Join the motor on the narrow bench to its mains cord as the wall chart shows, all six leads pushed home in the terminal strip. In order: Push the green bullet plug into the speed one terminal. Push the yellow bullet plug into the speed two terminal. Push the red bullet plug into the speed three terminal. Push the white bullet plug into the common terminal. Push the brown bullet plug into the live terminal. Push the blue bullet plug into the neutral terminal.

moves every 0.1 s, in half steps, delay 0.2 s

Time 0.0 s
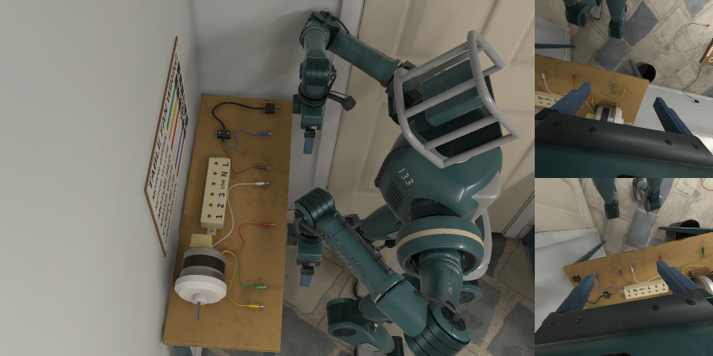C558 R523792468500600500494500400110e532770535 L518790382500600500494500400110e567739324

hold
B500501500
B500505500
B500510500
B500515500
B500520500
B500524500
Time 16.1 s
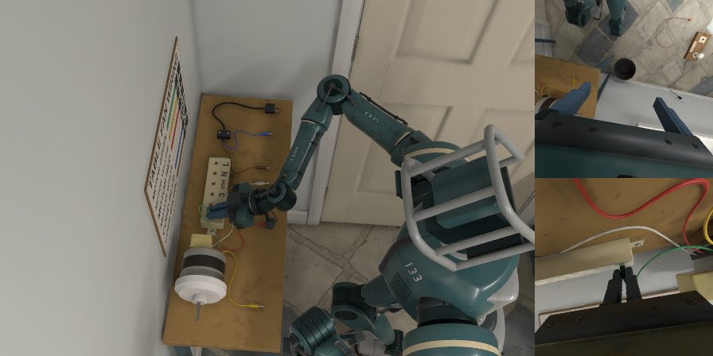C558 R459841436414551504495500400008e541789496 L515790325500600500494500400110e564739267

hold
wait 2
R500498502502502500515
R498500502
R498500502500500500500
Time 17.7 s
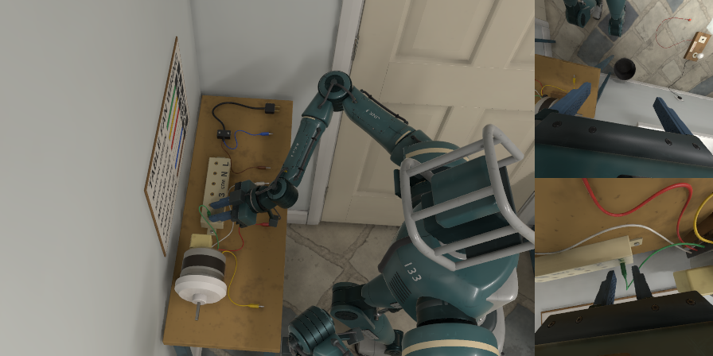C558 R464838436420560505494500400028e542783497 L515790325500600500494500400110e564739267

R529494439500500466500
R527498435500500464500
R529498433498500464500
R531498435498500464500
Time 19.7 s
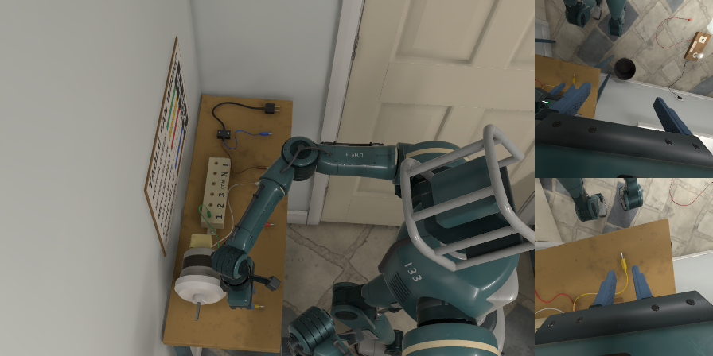C558 R489841376520598498494500400028e516783442 L515790325500600500494500400110e564739267

hold
R506524502500502500493
R512548503e500520508
R510554502e500520504
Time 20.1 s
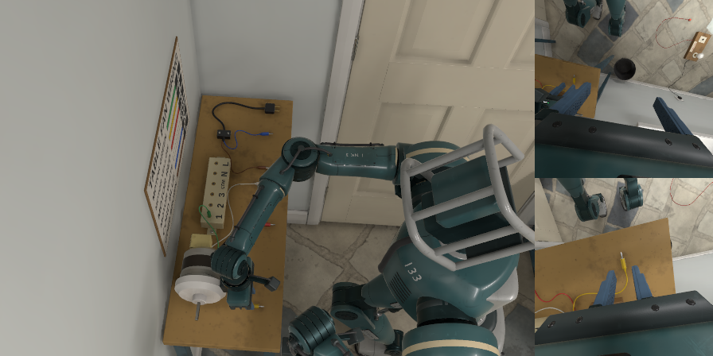C558 R489843376521598499494500400028e516784442 L515790325500600500494500400110e564739267

R504546500
R502528500
hold
R500502500500500500478
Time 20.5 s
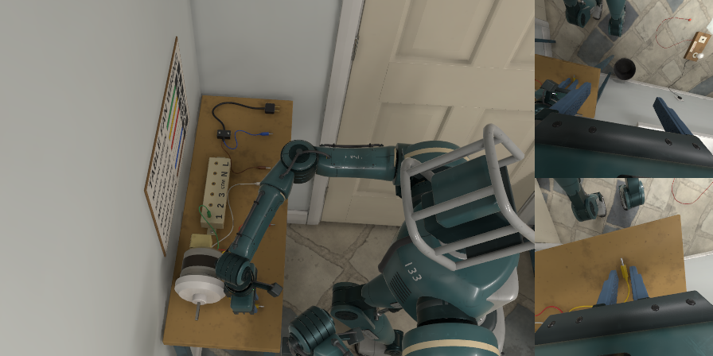C558 R491852377521598499494500400021e516788442 L515790325500600500494500400110e564739267

hold
hold
hold
hold
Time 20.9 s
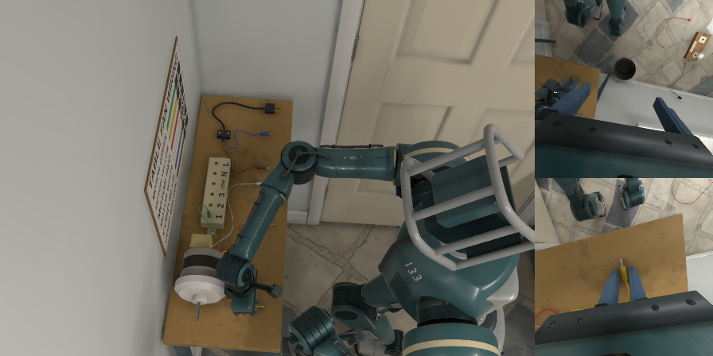C558 R491852377521598498494500400010e516788442 L515790325500600500494500400110e564739267

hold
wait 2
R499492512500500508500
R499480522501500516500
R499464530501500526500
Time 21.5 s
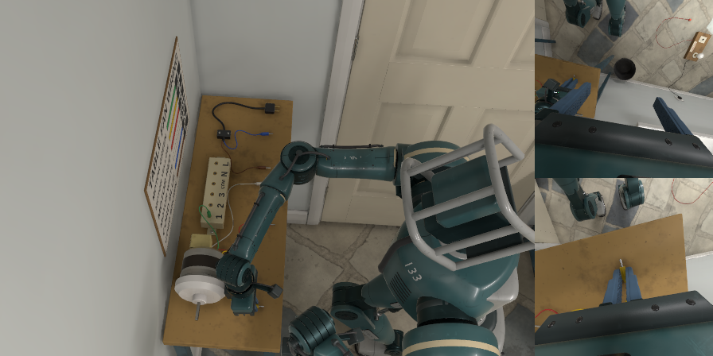C558 R491851378518598498494500400009e516788444 L515790325500600500494500400110e564739267

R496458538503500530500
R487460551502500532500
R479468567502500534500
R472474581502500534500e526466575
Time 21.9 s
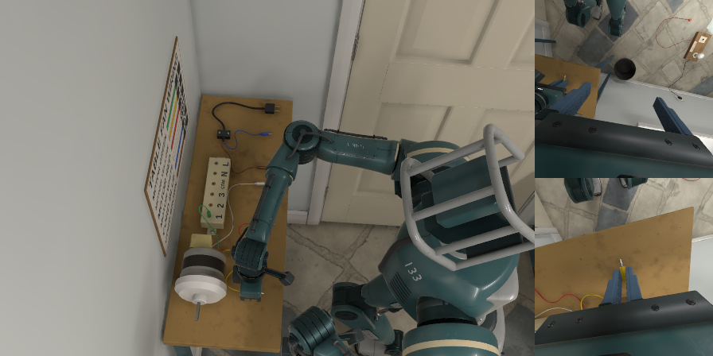C558 R489843386496600500494500400010e518780456 L515790325500600500494500400110e564739267

R468480591502500534500e534472582
R465484594502500534500e540484584
R465486594504500532500e544490582
R465484596504500534500
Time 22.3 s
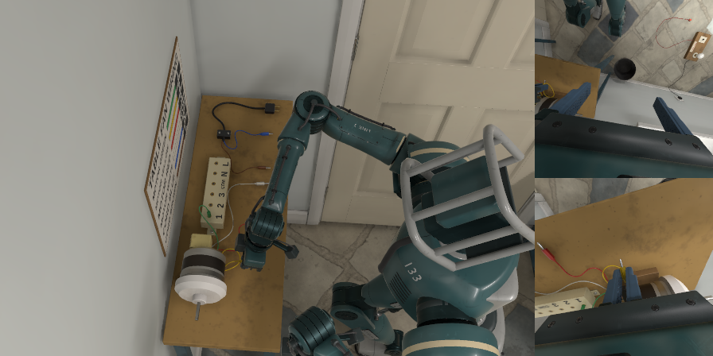C558 R483839405470595501494499400009e525774474 L515790325500600500494500400110e564739267

R465482594502500534500
R466482590502500534500
R466484588502500534500
R464486584502500534500e557512557
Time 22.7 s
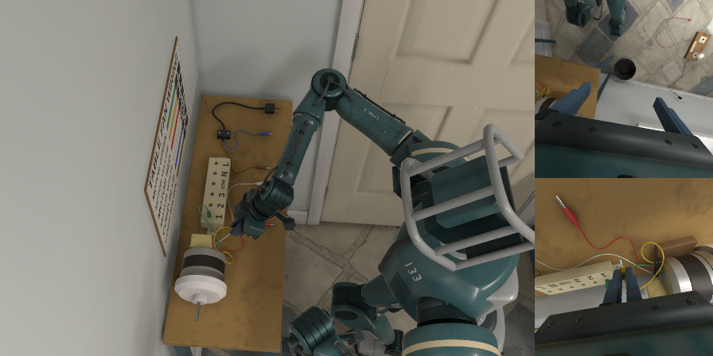C558 R475835426446584503494500400009e537775491 L515790325500600500494500400110e564739267

R462488576502502534500e552516549
R461494556502502534500e536522534
R458500538502500534500e519526517
R457504518502500534500e502528502
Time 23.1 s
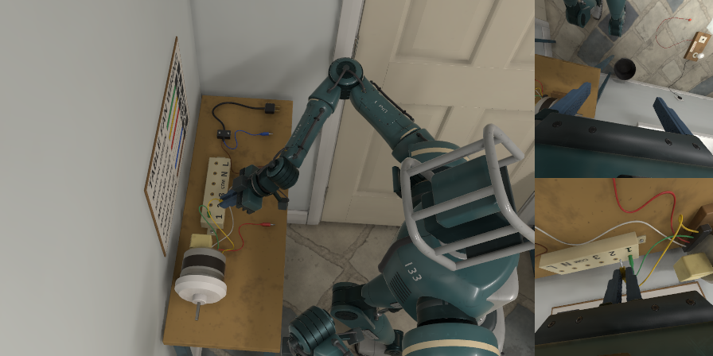C558 R467832442426568504494500400009e548779501 L515790325500600500494500400110e564739267

R460508506503500530500
R472518501501500520500
R486524499502500510500
R494520498
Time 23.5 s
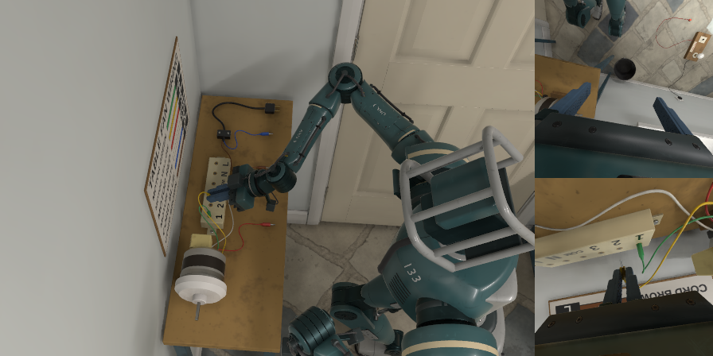C558 R458834445414551505494500400009e547785501 L515790325500600500494500400110e564740267

R498508500500500502500
hold
hold
hold
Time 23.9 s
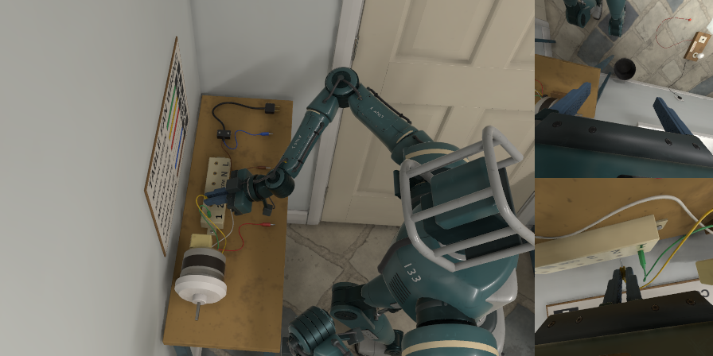C558 R458837445413549505494500400009e547787501 L515790325500600500494500400110e564740267

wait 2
R498506500
R498510500
R500512500
R502512500
R502510500
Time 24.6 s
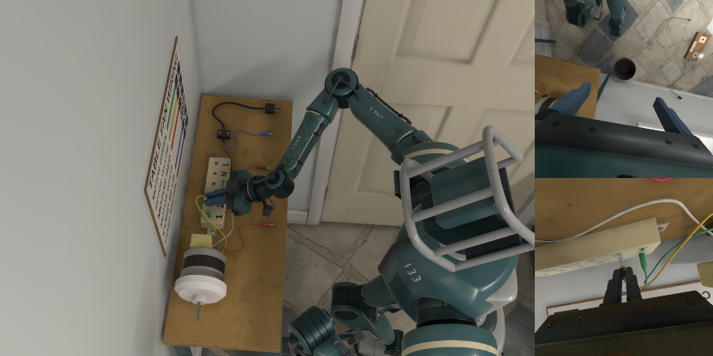C558 R457839445413549505494500400009e546788500 L515790325500600500494500400110e564740267

R502510500500500500508
R504510500
R506508500
R510508500
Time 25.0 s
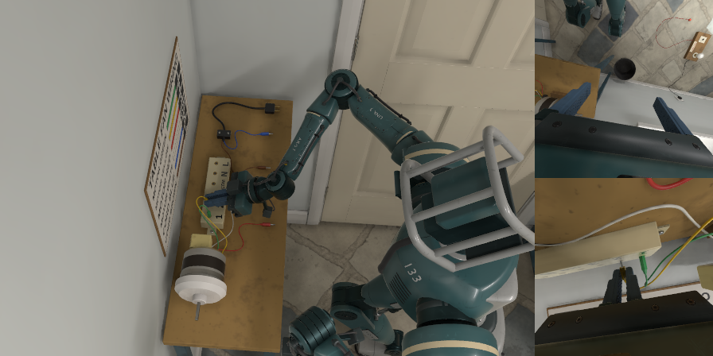C558 R457839445412547505494500400009e546789500 L515790325500600500494500400110e564740267

R512508501
R510508500
R508508500
R508508500
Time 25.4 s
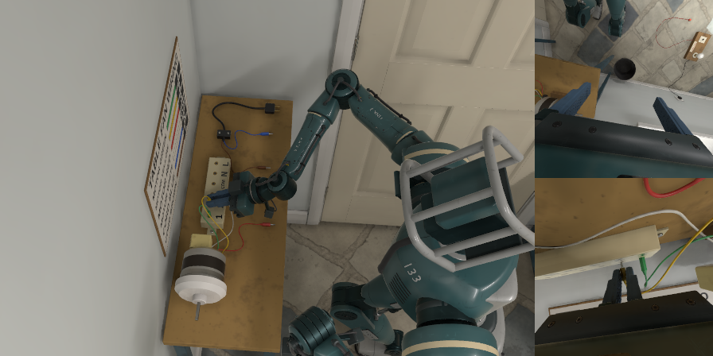C558 R459839445412548505494500400010e547789501 L515790325500600500494500400110e564740267

R506506500500500498490
hold
R502504500
hold
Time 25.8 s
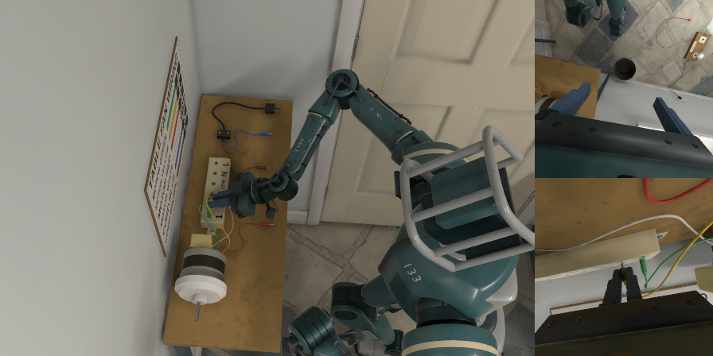C558 R459840445412548505494500400009e547789501 L515790325500600500494500400110e564740267

hold
R500504500499500488500
R498504500499500482500
R500508500499500488500
R502516500500500496500
R502524502
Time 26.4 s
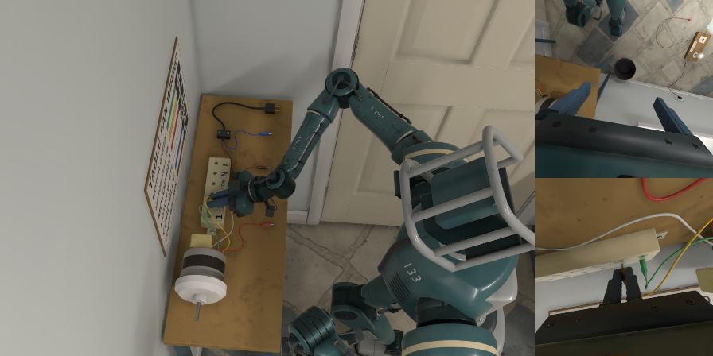C558 R459840445416554505494500400009e546787501 L515790325500600500494500400110e564740267

R502528502
hold
hold
R502512502
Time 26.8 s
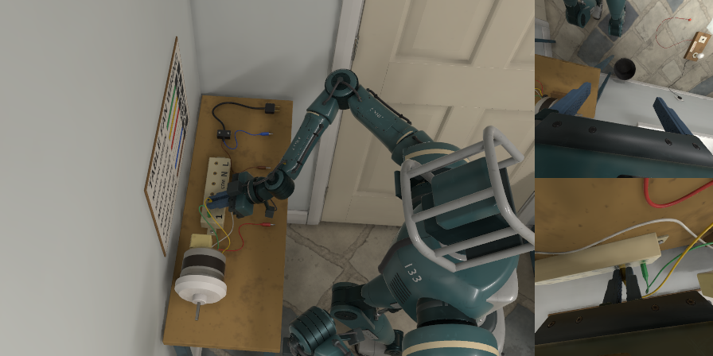C558 R459842445416554505494500400009e546789500 L515790325500600500494500400110e564740267

R502504502e498490500
R502500502
R502498502
hold
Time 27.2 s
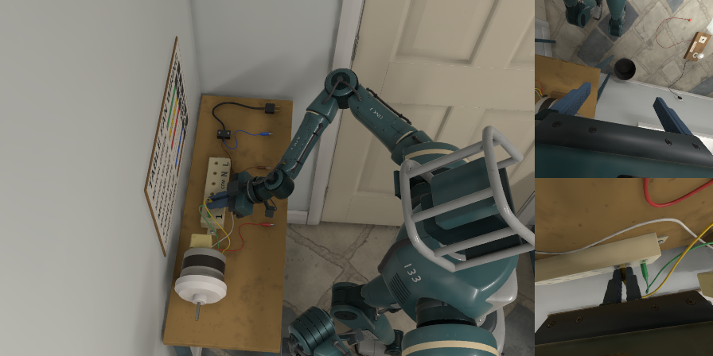C558 R459842445417555505494500400009e546787500 L515790325500600500494500400110e564740267

hold
hold
R502498502500500500515
R502500502
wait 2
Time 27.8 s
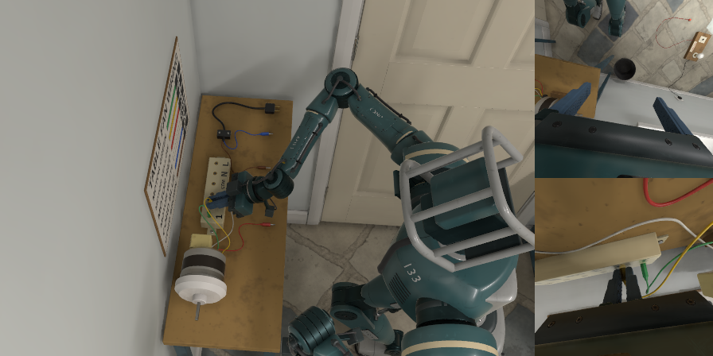C558 R459842445417555505495500400016e546787501 L515790325500600500494500400110e564740267

hold
hold
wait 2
R514492499500500492504
R530484497499500482500
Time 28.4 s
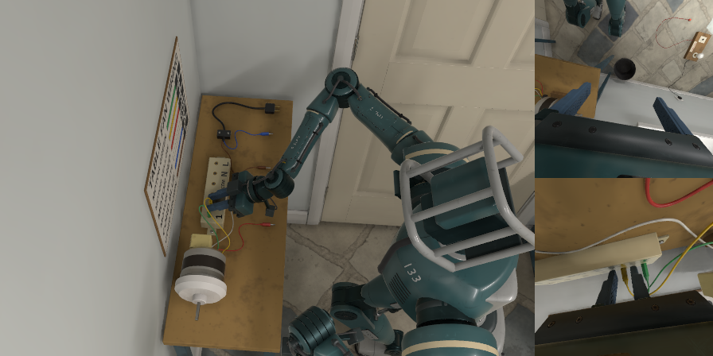C558 R459842445417555505495500400024e546787500 L515790325500600500494500400110e564740267

R538480498499500474500
R540482494498500468500
R534488492498500466500
R528492491498500464500e491464488
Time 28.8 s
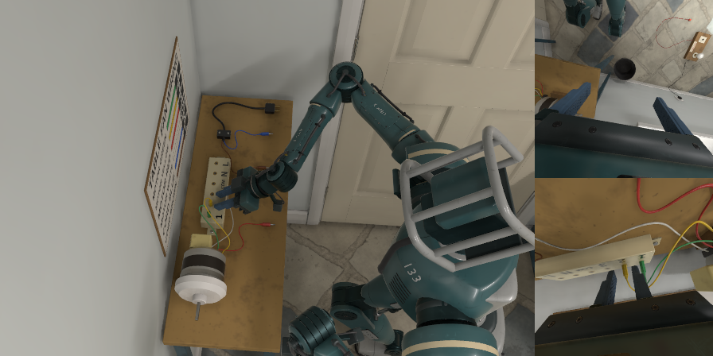C558 R468838444430572504495500400028e548781502 L515790325500600500494500400110e564740267

R524496491498500464500e485468483
R522496491498502464500
R523496489498500464500
R525498489498500464500
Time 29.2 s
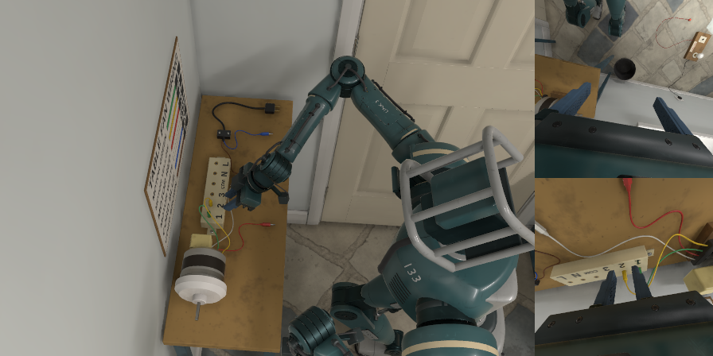C558 R473837442449586503494500400028e546775499 L515790325500600500494500400110e564740267

R525498489498500464500
R524496491498500464500
R524496491498500464500
R524496491498500464500
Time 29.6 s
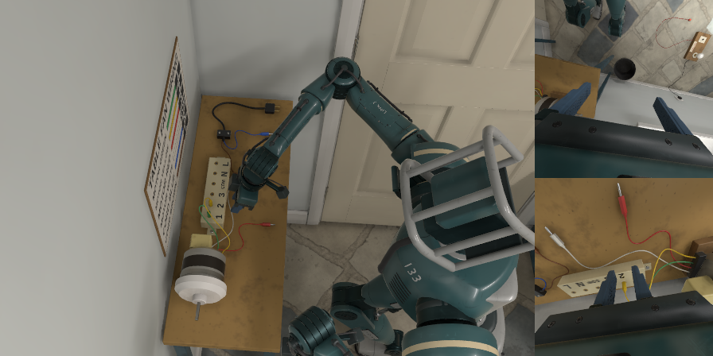C558 R478836440475597501494500400028e542773495 L515790325500600500494500400110e564740267

R524498491498500464500
R524500491498500464500
R524502491500500464500e477498473
R526502491500500464500e477502473
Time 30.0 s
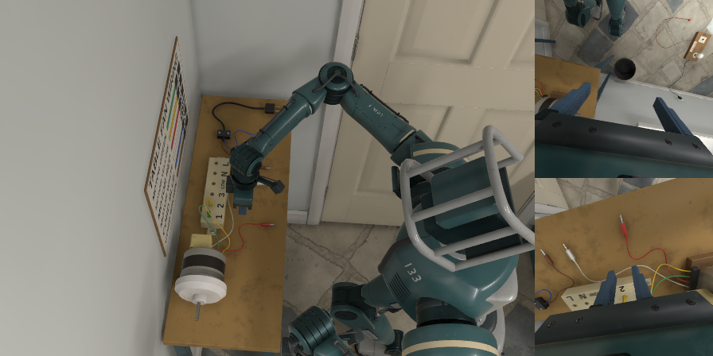C558 R484836438502600499494499400028e537773490 L515790325500600500494500400110e564740267

R527504489498500466500e475510473
R527510489498500466500e475516473
R526514491498500464500e477518473
R526514491498500466500e477520473
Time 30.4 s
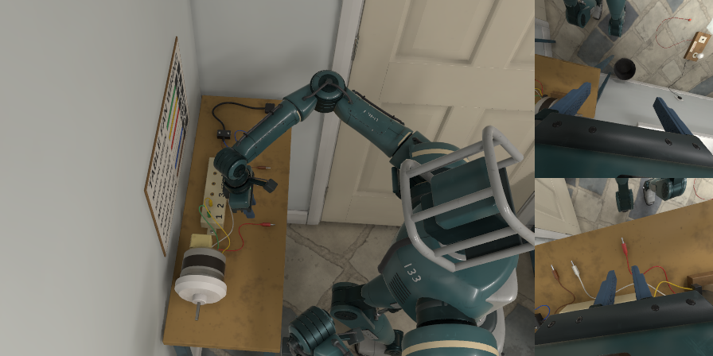C558 R491837436532595498494500400028e532775484 L515790325500600500494500400110e564740267

R522514491499500474500e483518479
R516510493499500480500e489510483
R508506496e493506490
R504502500500500496500
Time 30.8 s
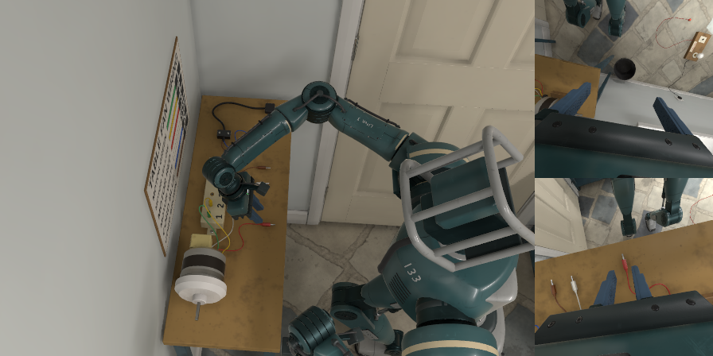C558 R495840434548587497494499400028e528778479 L515790325500600500494500400110e564740267

hold
hold
hold
R506514500500498500494
R512528501500494500500
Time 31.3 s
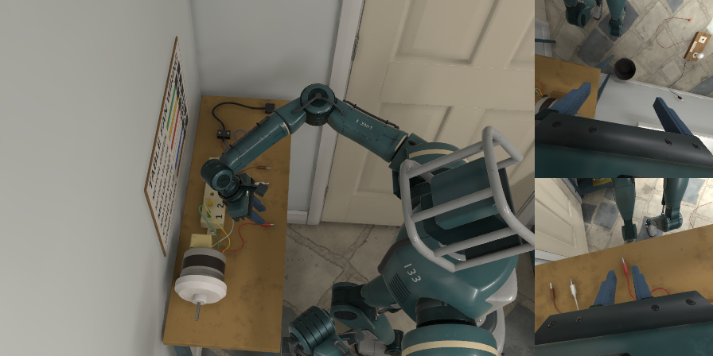C558 R495840434550587497494500400028e528779479 L515790325500600500494500400110e564740267

R514538499500494500500
R512540499500496500500
R506536498500498500500
R502530500
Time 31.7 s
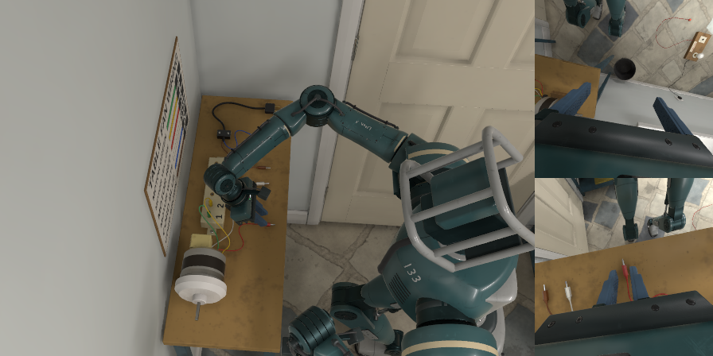C558 R498846434550586498498500400022e528782480 L515790325500600500494500400110e564740267

R500518500
hold
R500504500500500500478
hold
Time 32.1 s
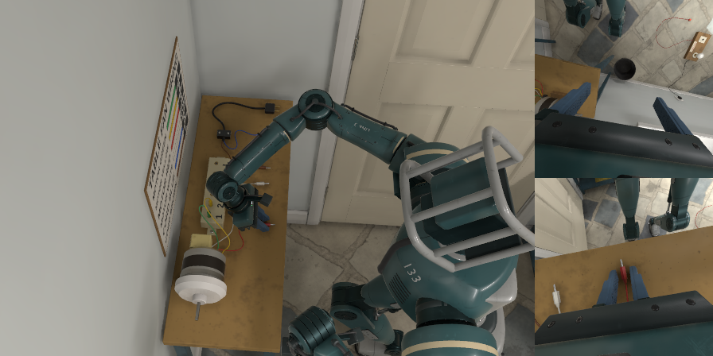C558 R498851434550586499498500400022e527784479 L515790325500600500494500400110e564740267

hold
hold
hold
hold
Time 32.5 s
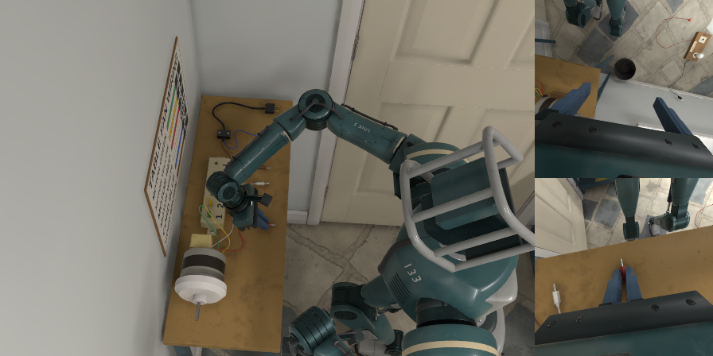C558 R498851434550587499498500400009e527784479 L515790325500600500494500400110e564740267

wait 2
R500492502500500508500
R498482506501500518500
R498468508501500526500
R498462508500500532500e532460538
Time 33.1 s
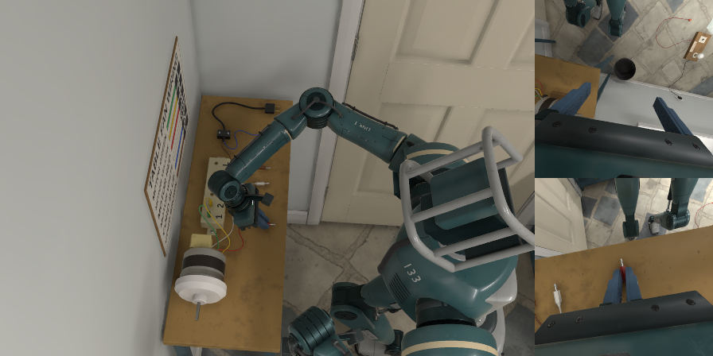C558 R498849435542591499498500400008e529782482 L515790325500600500494500400110e564740267

R494464510500502534500
R487470511500502534500
R479476515502500534500
R471482519502500534500
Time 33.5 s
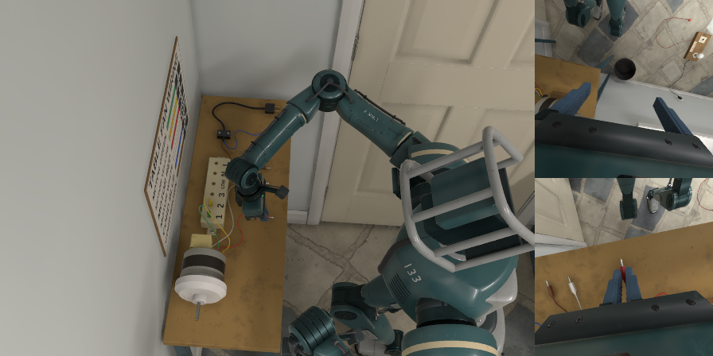C558 R496842436520598499498500400008e537775490 L515790325500600500494500400110e564740267

R467486522500502534500
R465488522500502536500
R465486522502500536500
R465486522502500536500
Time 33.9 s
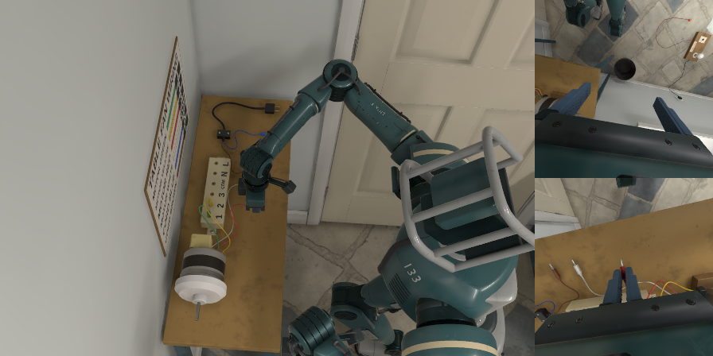C558 R489839441494600500497500400008e543774496 L515790325500600500494500400110e564740267

R467488522502502536500e529498523
R467488522502500534500e527498521
R467486522500500534500e529502521
R467486522500502536500
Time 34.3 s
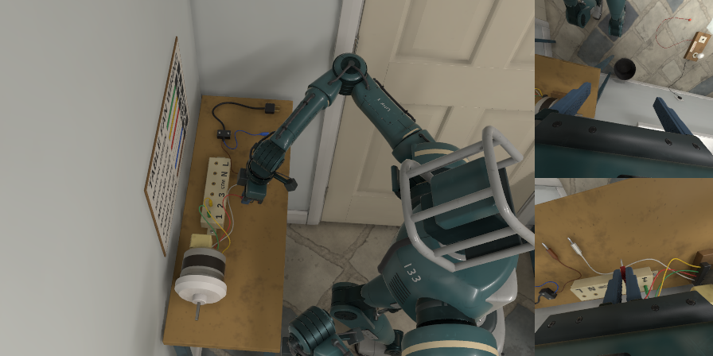C558 R482835446467594502496501400008e549773501 L515790325500600500494500400110e564740267

R465486520502502536500
R465490520502500534500
R465494518502500536500
R465494514500500536500
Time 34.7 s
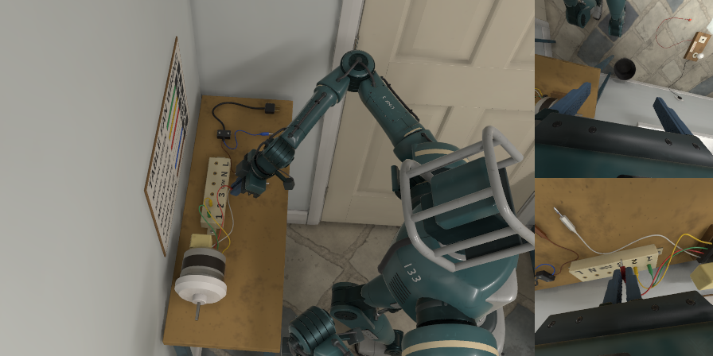C558 R474833451443582503495501400008e554776505 L515790325500600500494500400110e564740267

R463498510500500536500
R462500506502502534500
R466504504502502532500
R470508503501500530500
